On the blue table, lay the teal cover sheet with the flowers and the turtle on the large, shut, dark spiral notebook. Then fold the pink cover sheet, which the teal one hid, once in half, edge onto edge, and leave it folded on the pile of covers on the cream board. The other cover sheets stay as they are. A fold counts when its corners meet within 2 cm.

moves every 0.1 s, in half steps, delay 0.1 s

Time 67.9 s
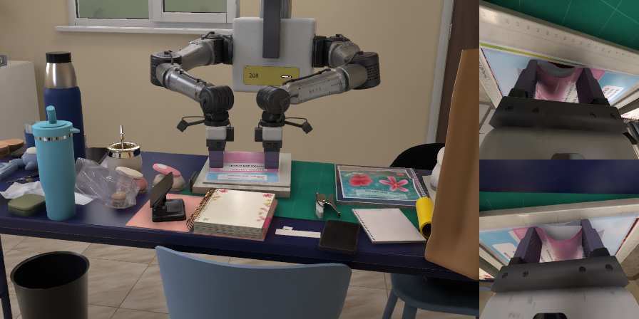C518 R484617598500600499503501600064e442561668 L522617596499600499497499400064e592557638

hold
L499504502500500500503
hold
R499504502500500500509 L499504504502500501510
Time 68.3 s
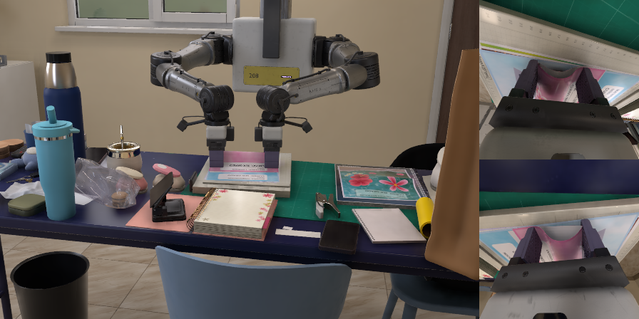C518 R484617598500600499502501600064e441561668 L522617597500600498497498400063e592556638

R499504502502500501500
R499502502504502501517 L501504502502500499508
R499502498 L500502500
R500500494502500501518 L501502496502500501508
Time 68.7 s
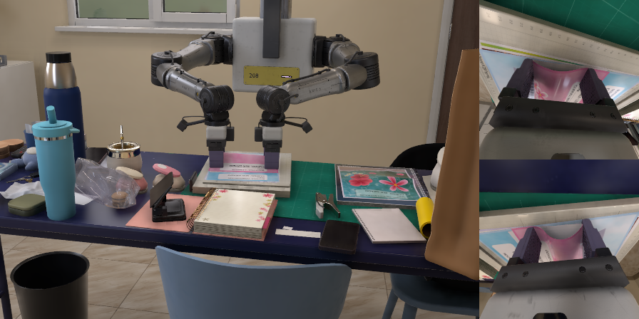C518 R484617598500600500503500600071e442561668 L522617597500600499497499400081e592557638

R500500492 L500500494
R500498492500500500505 L500498492500500500505
R498496491 L498498491
R498494491 L498494491
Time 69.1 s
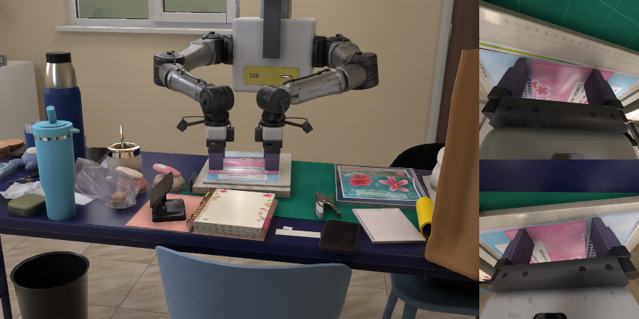C518 R484617597500600500503500600094e444561667 L522617596499600500497500400094e591557638

R500488494 L500488494
R501482498 L501482496
R502472501 L502472501
R500462500 L500462500
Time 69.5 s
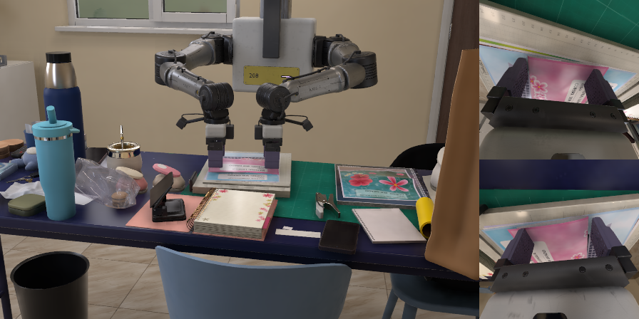C518 R484614596500600500503500600094e445559667 L522614594499600500497500400094e590556638

R500470500 L500468500
R500486500
R500498500
hold
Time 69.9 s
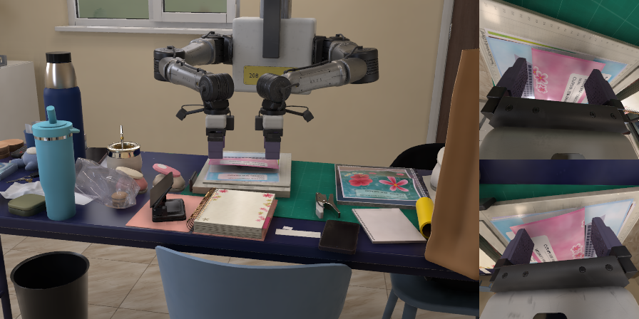C518 R484609596500600500503500600094e444557667 L522608594500600500497500400094e591553638

hold
hold
hold
hold
